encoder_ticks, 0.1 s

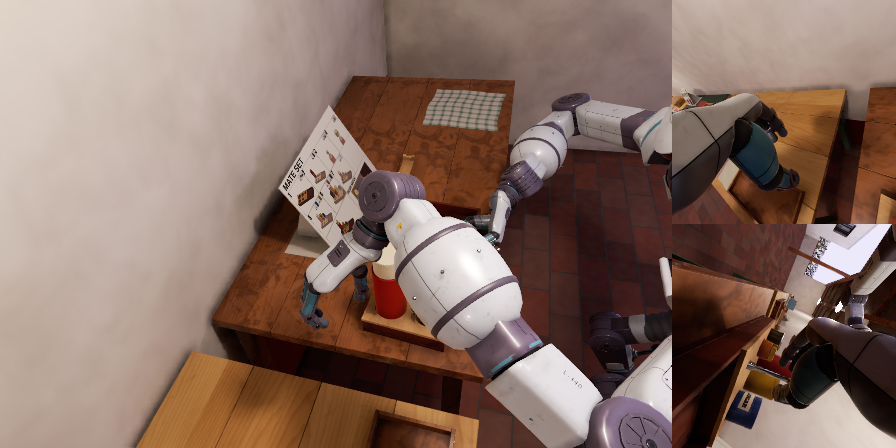R joints 87 58 -67 139 26 -21 -39, 613 12 121, 89 41 -19, -41 91 3, 36, tips 21 30 154, 30 86 155, 6 87 155. L joints 148 60 -91 102 67 -102 80, 776 407 313, 0 0 -100, -70 -72 0, 64, tips 22 -16 153, 30 -100 155, 5 -100 155. Torso joints 279. Base. Camera 525 887 1027, 31 -66 -69, -94 -31 -13
3040,2710,1281,3634,2340,1814,1602,36,21,30,154,30,86,155,6,87,155,3736,2728,1015,3205,2812,885,2963,64,22,-16,153,30,-100,155,5,-100,155,279,0,0,2048

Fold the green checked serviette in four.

3143,2758,1199,3635,2489,1895,1509,36,22,30,154,30,86,155,6,87,155,3736,2728,1015,3205,2812,885,2963,64,21,-16,153,30,-101,155,6,-100,155,279,0,0,2048
